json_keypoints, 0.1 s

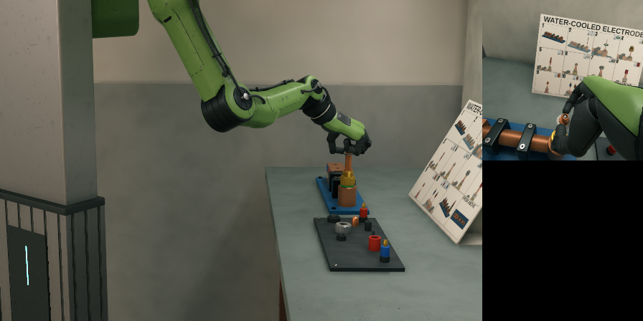R 535 -383 141, 38 18 -91, 47 -88 2, 11, tips 18 27 106, 18 63 108, 6 44 68, -10 41 60. Base. Camera -1199 -1367 560, 78 59 -22, 61 -79 1
{"arm": {"points": [488.8, -405.1, 249.3, 527.2, -369.5, 140.2, 541.9, -396.9, 140.9], "thumb": [17.5, 27.4, 106.4], "index": [17.6, 63.4, 108.2], "middle": [6.3, 43.5, 67.8], "ring": [-9.9, 41.1, 60.3]}, "base": [0.0, 0.0, 0.000]}

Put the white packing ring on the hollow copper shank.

{"arm": {"points": [488.8, -405.4, 246.7, 527.7, -370.9, 137.6, 541.1, -395.6, 138.2], "thumb": [16.6, 28.5, 105.6], "index": [18.3, 60.0, 106.9], "middle": [6.3, 43.5, 67.9], "ring": [-9.9, 41.0, 60.4]}}
